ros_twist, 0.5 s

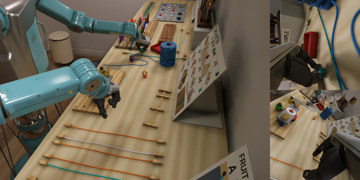R 389 -340 152, 0 0 -100, 62 79 0, 25, tips 15 19 124, 15 75 125, 7 43 74. L 640 338 26, -5 56 -83, -100 -10 0, 1, tips 15 -36 124, 16 -60 126, 6 -44 74. Base. Camera 376 -909 643, 14 79 -59, 98 -18 -1

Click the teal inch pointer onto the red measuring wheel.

right_twist: {linear: {x: 0.000, y: 0.000, z: 0.000}, angular: {x: 0.00, y: 0.00, z: 0.00}}
right_gripper: {position: 0.025}
right_thumb: {thumb_x: 0.000, thumb_y: 0.000, thumb_z: 0.000}
right_index: {index_x: 0.000, index_y: 0.000, index_z: 0.000}
right_middle: {middle_x: 0.000, middle_y: 0.000, middle_z: 0.000}
left_twist: {linear: {x: -0.010, y: -0.001, z: 0.003}, angular: {x: 0.00, y: 0.00, z: 0.00}}
left_gripper: {position: 0.000}
left_thumb: {thumb_x: 0.000, thumb_y: 0.000, thumb_z: 0.000}
left_index: {index_x: 0.000, index_y: 0.002, index_z: -0.001}
left_middle: {middle_x: 0.000, middle_y: 0.000, middle_z: 0.000}
cmd_vel: {linear: {x: 0.000, y: 0.000}, angular: {z: 0.000}}
